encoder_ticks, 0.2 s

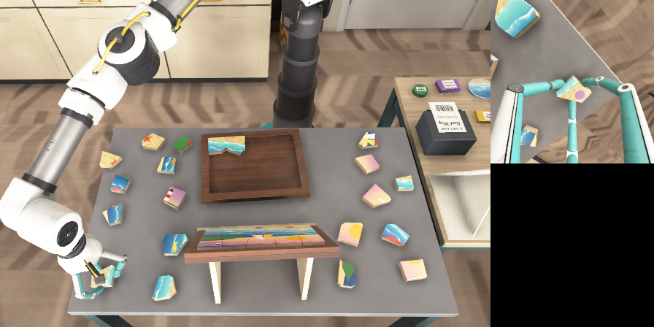R joints 37 71 -48 21 -87 73 -130, 339 -832 836, -1 0 -100, -29 -96 0, 37, tips 0 -23 199, 22 13 199, -23 13 199. Torso joints 451. Base. Camera 767 -687 1734, -48 29 -83, 53 85 -2
2469,2861,1507,2287,1057,2876,573,37,0,-23,199,22,13,199,-23,13,199,451,0,0,2048

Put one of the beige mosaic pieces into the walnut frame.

2452,2872,1511,2313,1066,2874,587,22,0,-16,196,10,6,195,-10,5,195,451,0,0,2048
